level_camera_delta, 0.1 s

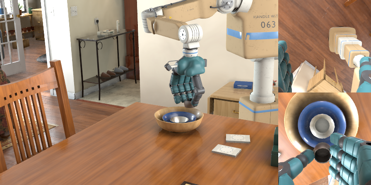R 189 520 1602, -1 100 2, -44 -3 90, 33, tips 0 -37 179, 43 22 183, 14 23 183, -14 22 183, -43 22 183. L 1016 207 1858, 0 100 0, -98 0 -22, 156, tips 0 97 180, 43 -93 183, 14 -93 183, -14 -93 183, -43 -93 183. Camera 641, -1 29 96, 100 4 0

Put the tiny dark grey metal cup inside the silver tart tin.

R462513477499505500485t500518495i500492497m500492497r500491497l500492497 L500500499500500500500
